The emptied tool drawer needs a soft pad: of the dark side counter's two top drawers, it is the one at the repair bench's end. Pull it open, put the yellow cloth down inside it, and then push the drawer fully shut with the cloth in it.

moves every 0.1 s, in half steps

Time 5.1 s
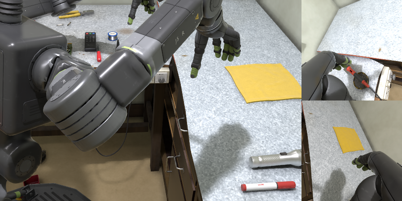C537 R540609442500600500562500578096t515488623i521606624m504606625r487607622l472604602e481585363 L498630554500600500438500421096t515512623i521394624m504394625r487393622l472396602e424624567

R496498500 L498498500
hold
Li501500500r500511501l500502501
R498496500 Li502500500m501500500r500542494l502524507
Li502500500m502500500r502563467l506554496
Lr503549448l507560468
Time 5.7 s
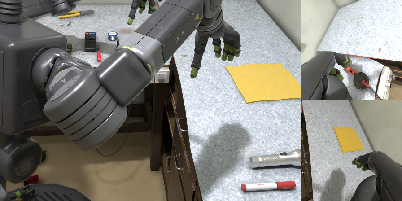C537 R540608442500600500562500578096t515488623i521606624m504606625r487607622l472604602e481585363 L498630554500600500438500421096t515512623i523395624m505394625r488440612l474426609e424624567

Lr502521458l505536455
Ll501510466
Ll500499485
Lr500500498
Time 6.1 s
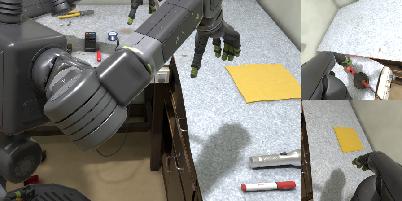C537 R540608442500600500562500578096t515488623i521606624m504606625r487607622l472604602e481585363 L498630554500600500438500421096t515512623i523394624m506394625r490461570l478462562e424624567

L498498498502500498500r500500498l500499497
L506502490506502496500r500500498
L517508477512506489500r500500498e504498498
L530518459517512483500l501500500e504494496
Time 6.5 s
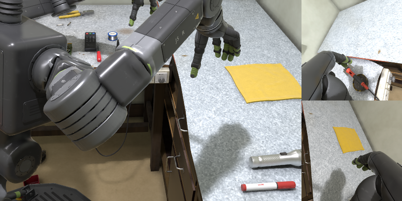C537 R540608442500600500562500578096t515488623i521606624m504606625r487607622l472604602e481585363 L500631552503600504437505422096t515512623i523394624m506394625r490461568l478461560e424624566

L537528440523518477500r500499499e504492496
L540538420527524473500r500499499e508494494
L538554400527534471500e510494494
L527566387521542473500e508494494
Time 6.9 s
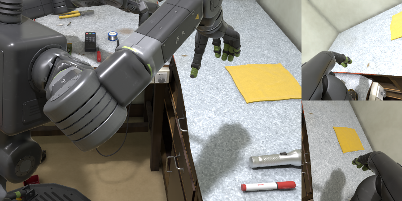C537 R540609442500600500562500578096t515488623i521606624m504606625r487607622l472604602e481585363 L509638538521596519429528436096t515512623i523394624m506394625r490460567l479461560e425623566

L511578381515546479500e506494494
L493586382509548484500e506494494
L477590389504548490500e506496496
L468582405500542496500e504496498
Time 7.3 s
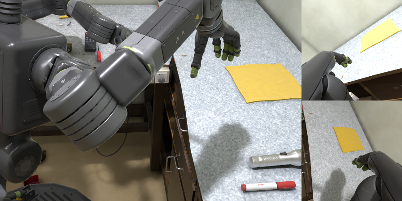C537 R540609442500600500562500578096t515488623i521606624m504606625r487607622l472604602e481585363 L510654516538591518417542463096t515512623i523394624m506394625r490460566l479461560e426622565

L465566426498534500500e504496498
L472544451498524502500e502496498
L481524475
hold
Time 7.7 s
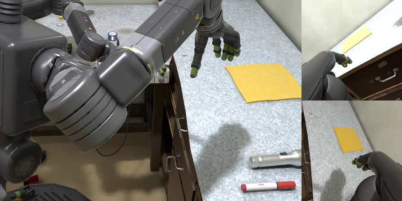C537 R540608442500600500562500578096t515488623i521606624m504606625r487607622l472604602e481585363 L505664504540591510412541478096t515512623i523394624m506394625r490460566l479461560e427621564

hold
hold
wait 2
L498496500
hold
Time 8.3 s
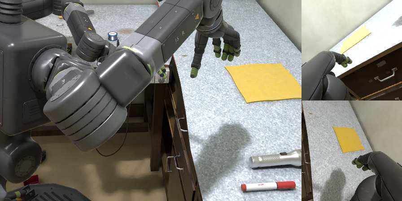C537 R540608442500600500562500578096t515488623i521606624m504606625r487607622l472604602e481585363 L505664504539591510411541478096t515512623i523394624m506394625r490460566l479461560e427621564

R498498500
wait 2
Le502480498
Le506450494
Le509426488
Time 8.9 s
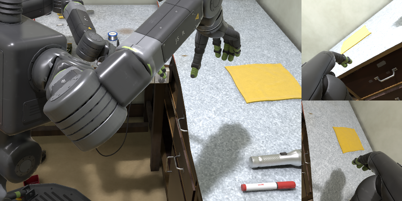C537 R540608442500600500562500578096t515488623i521606624m504606625r487607622l472604602e481584363 L505664504540591510411541478096t515512623i523394624m506394625r490460566l479461560e427617564

Le509420484
Le509418476
Le509418470
Le507430472
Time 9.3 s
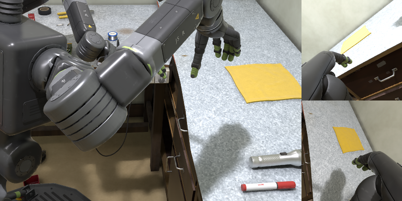C537 R540608442500600500562500578096t515488623i521606624m504606625r487607622l472604602e481584363 L505664504540591510411541478096t515512623i523394624m506394625r490460566l479461560e429602560

hold
hold
hold
L500502500500502498500t500496501i500507501m500504500
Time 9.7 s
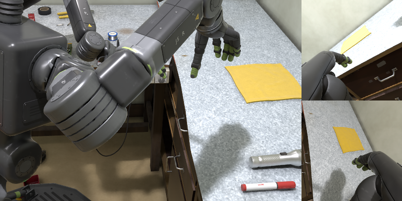C537 R540608442500600500562500578096t515488623i521606624m504606625r487607622l472604602e481585363 L505664504540591510411541478096t515512623i523394624m506394625r490460566l479461560e429597558

L504510498500502496500t500490501i500513501m500510500e504526506
L508516498500504494500t500489501i500514500m500512500e504540510
L510518498500504494500t500487500i501511500m500512500e504546510
L510518496500504494500t500488500i501512500m500512500e504546510
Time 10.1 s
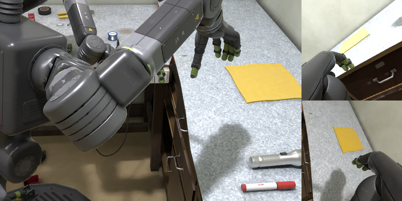C537 R540608441500600500562500578096t515488623i521606624m504606625r487607622l472604602e481585363 L506667503542590509412543480075t515499624i523411625m506407625r490460566l479461560e430603559

L510520496500504492500t500488500i500513500m500512500e504550508
L512522495498504492500t500487500i500512500m500512500e502558508
L514526495498504492500t500489500i500512500m500512500e500568508
L514526493498504492500t500490500i500512500m500512500e496576508
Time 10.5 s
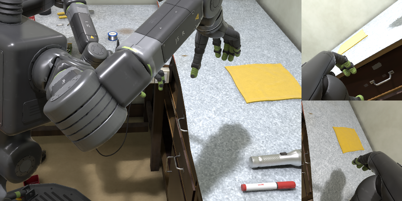C537 R540608441500600500562500578096t515488623i521606624m504606625r487607622l472604602e481585363 L509672502547588507414547482044t515484624i524427625m506423625r490460566l479461560e430614561

L514528493500506490500t500491500i500510500m500512500e494578506
L516528495500506490500t500490500i500505500m500510500e492578504
L516530495500506490500t500491500i500503500m500505500e490578500
L516528495500504490500t500496500m500503500e488576499
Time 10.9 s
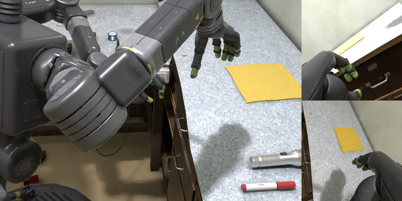C537 R540609442500600500562500578096t515488623i521606624m504606625r487607622l472604602e481585363 L513677501552585505416552485021t515472625i524436625m506435625r490460566l479461560e428629562

L516528493500506490500t500498499i500502499m500502499e486574495
L514530493500506490500t501489497i499506499m500507498r500500498l500500498e486572493
L514528493498504490500t500497499i500501499m500502499r500500499l500500499e490556492
L514526493498504492500t500491498i499504499m500503499r500500498l500500499e494542490
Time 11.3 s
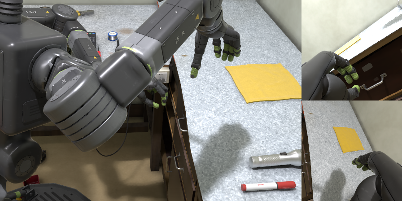C537 R540609442500600500562500578096t515488623i521606624m504606625r487607622l472604602e481585363 L516683500557582503419557487009t516465623i523441624m506440624r490460565l479461558e426642561

L514524495500504492500t499505502i500496501m500496501r500500501l500500501e498530490
L514524495500506492500e498524490
L512524495500504492500
L512520495498504492500
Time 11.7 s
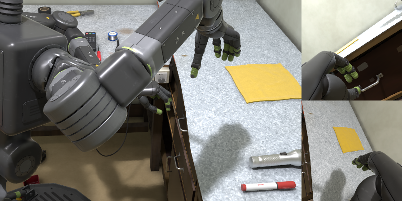C537 R540608441500600500562500578096t515488623i521606624m504606625r487607622l472604602e481585363 L519688499561579501421560489016t515468624i523437625m506437625r490460566l479461559e425647559

L510520496498504492500e491536488
L508516496500504494500e490538490
L506514498500502496500e490536490
Le494520492
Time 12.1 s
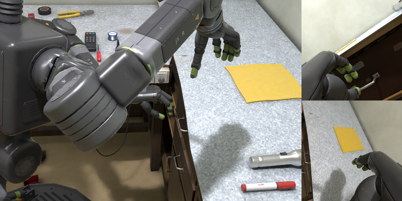C537 R540609442500600500562500578096t515488623i521606624m504606625r487607622l472604602e481585363 L521692498564577499424564491018t515469625i523437625m506437625r490460566l479461559e423654558

L500502502500500498500
hold
L498498500
hold
hold
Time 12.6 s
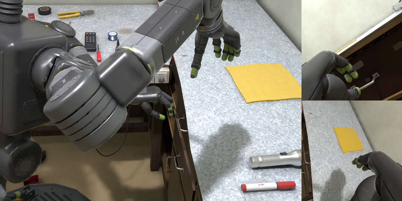C537 R540609442500600500562500578096t515488623i521606624m504606625r487607622l472604602e481585363 L522692498565576499424564491018t515469625i523437625m506437625r490460566l479461559e423655557

L500498500
R498498500 L500500500
R498500500e502494496 Le498494494
Re502488492 L498500500e494488490
Re502480490 Le491482484
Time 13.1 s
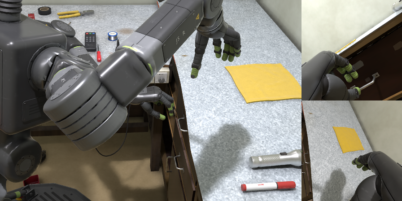C537 R540609442500600500562500578096t515488623i521606624m504606625r487607622l472604602e481583362 L522692498565576499424564491018t515469625i523437625m506437625r490460566l479461559e422654556

R496500502e504476490 Le489482482
R498500502e503470488 Le487478479
Re503466486 Le487474475
Re503462486 Le485472471
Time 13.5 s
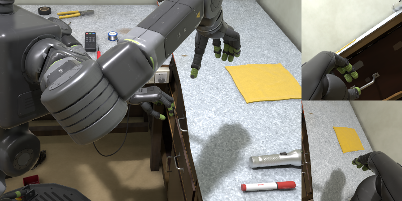C537 R540609442500600500562500578096t515488623i521606624m504606625r487607622l472604602e481578360 L522692498565576499424564491018t515469625i523437625m506437625r490460566l479461559e420650552

Re503460486 Le485472469
Re505460486 Le487472469
Re505460488 Le489472468
R498498502e505460488 Le489472468
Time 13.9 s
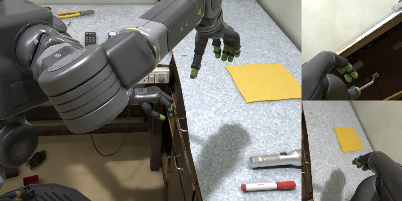C537 R540609441500600500562500578096t515488623i521606624m504606625r487607622l472604602e482570358 L522693498565576499424564491018t515469625i523437625m506437625r490460566l479461559e417644547

Re506460490 Le488472466
Re506460490 Le490472466
R498498500e506462492 Le493474468
Re506466494 L498498502e493478470
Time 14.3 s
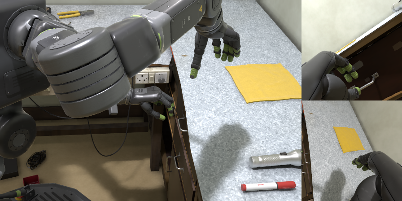C537 R539609441500600500562500578096t515488623i521606624m504606625r487607622l472604602e483562356 L522693498565576499424564491018t515469625i523437625m506437625r490460566l479461559e415639540

R498496502e504472494 L498498502e495480474
Re504478496 L498496502e497484480
R498496502 Le499488484
hold
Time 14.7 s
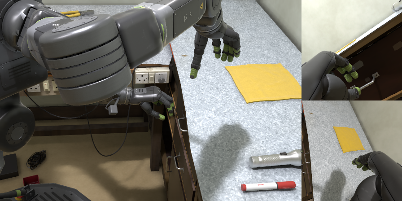C537 R539609441500600500562500578096t515488623i521606624m504606625r487607622l472604602e484557355 L522692498565576499424564491018t515469625i523437625m506437625r490460566l479461559e414636536

hold
hold
hold
hold
R500504502 L500504498e467548481
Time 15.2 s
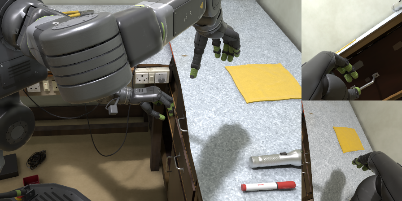C537 R539609441500600500562500578096t515488623i521606624m504606625r487607622l472604602e484557355 L522692498565576499424564491018t515469625i523437625m506437625r490460566l479461559e414636536

R500518504e500518502 L500518496498502500500e423620445
R500534504e500534504 L498536498e402664404
R498536502e496540504 L496540508e417650384
R498524500e492534502 L498526508502498498500e445606384
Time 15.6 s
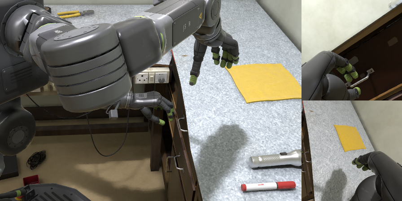C537 R539614441500600500562500578096t515488623i521606624m504606625r487607622l472604602e484562356 L522698497564577497423563491018t515469625i523437625m506436625r490460566l479461559e399660521

R498506500 L498508508e468558407
Le485522443
L498496504
hold
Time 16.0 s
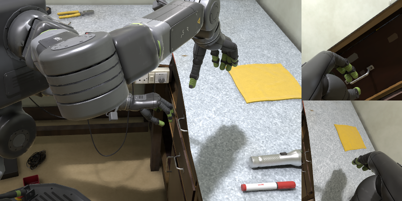C537 R539615441500600500562500578096t515488623i521606624m504606625r487607622l472604602e483563356 L522699498565576498424564491018t515469625i523437625m506436625r490460566l479461559e395668510

hold
hold
Le504498508
Le507494524
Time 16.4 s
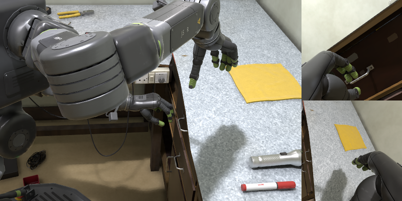C537 R539615441500600500562500578096t515488623i521606624m504606625r487607622l472604602e483564356 L522699498565576498424564491018t515469625i523437625m506436625r490460566l479461559e395668510

Le510488536
Le514484543
Le516480547
L500498502e520476549
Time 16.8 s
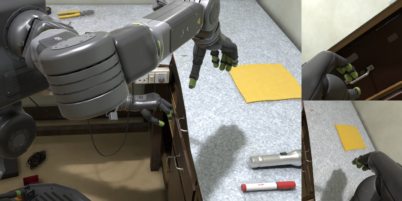C537 R539615441500600500562500578096t515488623i521606624m504606625r487607622l472604602e483564356 L522699498565576499424564491018t515469625i523437625m506436625r490460566l479461559e397665518

Le524472549
Le528466549
Le532462549
L502500502e532466537
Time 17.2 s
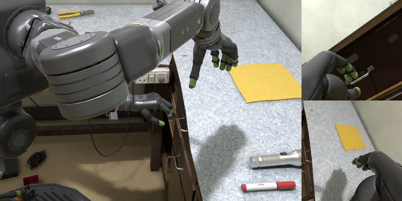C537 R539615441500600500562500578096t515488623i521606624m504606625r487607622l472604602e483564356 L522699498565576499424565491018t515469625i523437625m506436625r490460566l479461559e402659527

L506502502502498500500e525480515
L510502500504498500500e518490495
L510500500504498500500
L512500499502498500500
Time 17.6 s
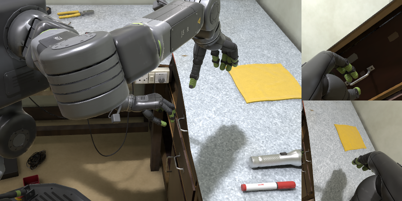C537 R539615441500600500562500578096t515488623i521606624m504606625r487607622l472604602e483564356 L524699498565576501424565491018t515469625i523437625m506436625r490460566l479461559e406656529

L512502499
L512504501
L512502501
L512502501e516492495
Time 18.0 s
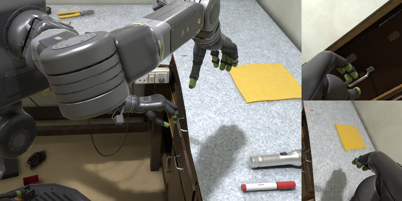C537 R539615441500600500562500578096t515488623i521606624m504606625r487607622l472604602e483564356 L526700498565576501424565491018t515469625i523437625m506436625r490460566l479461559e408656526

L510502502e518490497
L510502504
L512502501
L512502501
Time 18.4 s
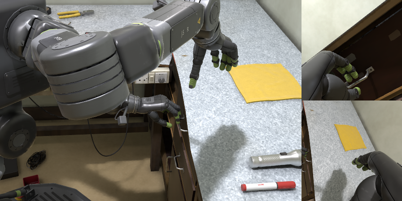C537 R539615441500600500562500578096t515488623i521606624m504606625r487607622l472604602e483564356 L529701498565576501424565491018t515469625i523437625m506436625r490460566l479461559e410654526

L510504502
L510504504
L510504502
L510504502
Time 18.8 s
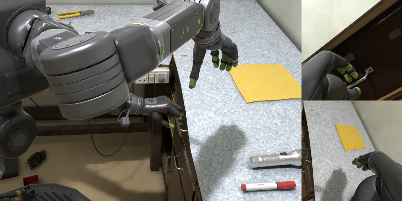C537 R539615441500600500562500578096t515488623i521606624m504606625r487607622l472604602e483564356 L531702498565576501424565491018t515469625i523437625m506436625r490460566l479461559e412654523

L508506502
L508506502
L508508502
L506508502
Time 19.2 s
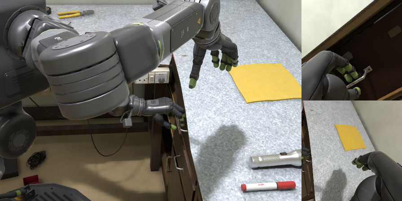C537 R539615441500600500562500578096t515488623i521606624m504606625r487607622l472604602e483564356 L533704498565576501424565491018t515469625i523437625m506436625r490460566l479461559e414654521

L504508502
L504506502
hold
Lm501499501
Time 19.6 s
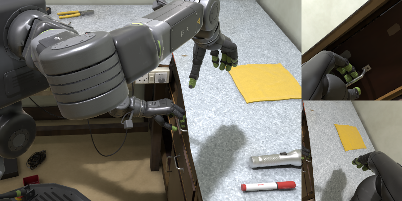C537 R539615441500600500562500578096t515488623i521606624m504606625r487607622l472604602e483564356 L533705498565576501424565491017t515469625i523437625m506438624r490460566l479461559e415653519

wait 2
Lt500498500i500501500m500499501
L500500502t500494500i500505500m500504501
L500502502t500494500m500505500
L502504502t500494500i500505500m500506500
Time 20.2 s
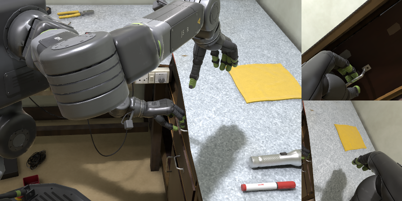C537 R539615441500600500562500578096t515488623i521606624m504606625r487607622l472604602e483564356 L533705498565576501424565491010t515465625i524440626m507441626r490460566l479461559e416653519

L502502502t500494500i500501500m500502500
L502500502t500494500
L502498502t500498499i500502499m500502499
L502496500t501488495i499509497m499508496r500500499l500500499
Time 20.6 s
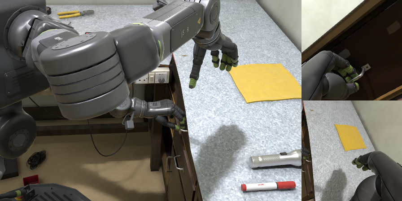C537 R539615441500600500562500578096t515488623i521606624m504606625r487607622l472604602e483564356 L534706498565576501424565491002t515459625i524441626m507443626r490460566l479461559e416653518

Lt503475488i497516495m499515493r500500497l500500497
L500496502t506464478i496521491m498519489l501500497
Lt506463476i496521490m498519489r500500497
Lr500500497l501499498
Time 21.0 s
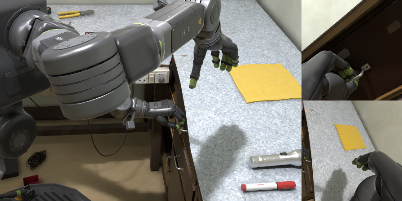C537 R540616441500600500562500578096t515488623i521606624m504606625r487607622l472604602e483564356 L535706498564576501424564491000t516453622i522446625m506450623r490460563l479461556e417653518

Ll501499498
Lr500500497l500500498
L494490500t504466478i496520489l500500498
L486490499r500499497l500500498
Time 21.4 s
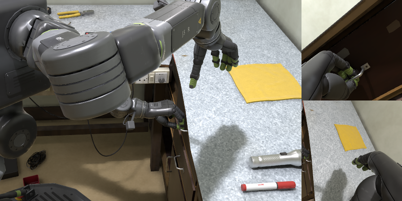C537 R540615441500600500562500578096t515488623i521606624m504606625r487607622l472604602e483564356 L534707498564576501424564491000t516453622i523446625m505452623r490460560l479460554e417653518

L478490497i496520490l500499498
L474488495r500499498
L472488495r500499498l500499499
L468488497l500499499
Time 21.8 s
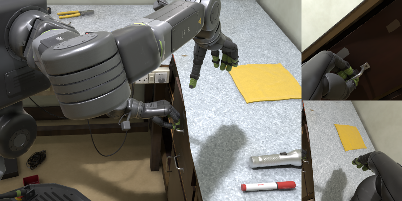C537 R540616441500600500562500578096t515488623i521606624m504606625r487607622l472604602e483564356 L531707498564577501424564491000t516452622i522446625m505453622r490459557l478459552e412655521

L464490498r499499499
L462490498r499498499
L462490496
L462490496
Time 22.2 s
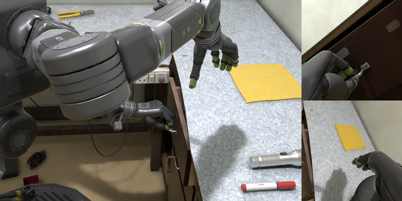C537 R540616441500600500562500578096t515488623i521606624m504606625r487607622l472604602e483564356 L525707497564576501424564491000t516452622i522446625m505453622r490457556l478458551e406658524

L462492496
L460492496e473506521
L462492496
L462490498t506466477
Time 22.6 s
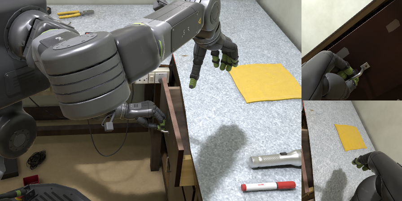C537 R540615441500600500562500578096t515488623i521606624m504606625r487607622l472604602e483564356 L518707497565576501424564491000t516452622i522446625m505453622r490457556l478458551e401659528

L466490498
L468492497
L472492497
L474492499i497521489
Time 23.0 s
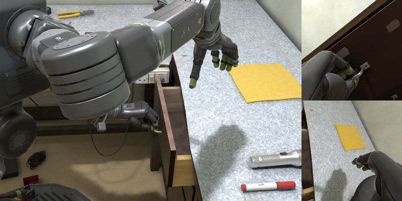C537 R540616441500600500562500578096t515488623i521606624m504606625r487607622l472604602e483564356 L512707496565576501424564491000t516452621i522446625m505453622r490457556l478458551e396661530

L478490499
hold
hold
hold
hold
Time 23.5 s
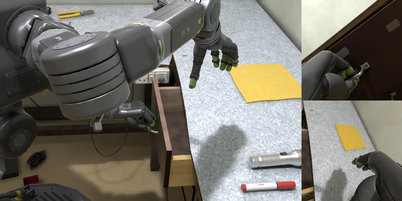C537 R540616441500600500562500578096t515488623i521606624m504606625r487607622l472604602e483564356 L509707496564576501424564491000t516451621i523446625m505453622r490457556l478458551e394661530

Le489510486
Le477524469
Le468530457
Le470530451
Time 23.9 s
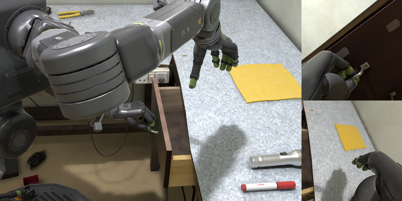C537 R540616441500600500562500578096t515488623i521606624m504606625r487607622l472604602e483564356 L509707496564577501424564491000t516451621i523446625m505453622r490457556l478458551e391665526

L498490500e472528449
Le474526447
L498490500502500498500e482518459
Le491508476
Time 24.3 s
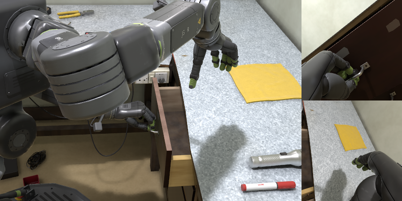C537 R539616441500600500562500578096t515488623i521606624m504606625r487607622l472604602e483564356 L509707496564577502424564491000t516451621i523446625m505453622r490457556l478458551e386669516

hold
hold
L490490500
L480490499
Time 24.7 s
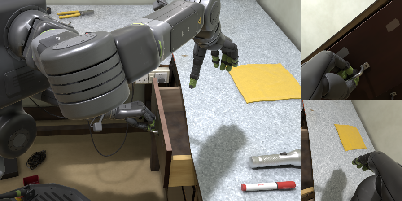C537 R540615441500600500562500578096t515488623i521606624m504606625r487607622l472604602e483564356 L509707496564576502424564491000t516451621i523446625m505453622r490457556l478458551e385670515

L470490497
L466492498
L464492498
L462492498
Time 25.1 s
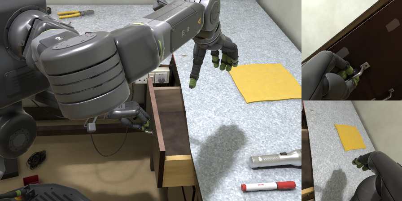C537 R539615441500600500562500578096t515488623i521606624m504606625r487607622l472604602e483563356 L504707495565576502424564491000t516451621i523446625m505453622r490457556l478458551e380671516

L458492498t505467478
L456492498
L456494496
L456494496
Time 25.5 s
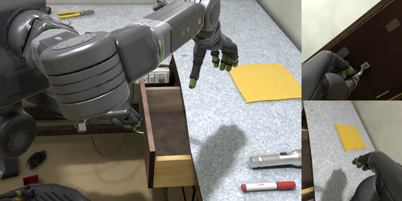C537 R539615441500600500562500578096t515488623i521606624m504606625r487607622l472604602e483564356 L496707494565576502424564491000t516451621i523446625m505453622r490457556l478458551e373671516

L458494498e464500510
L460494498
L462494498
L464492498
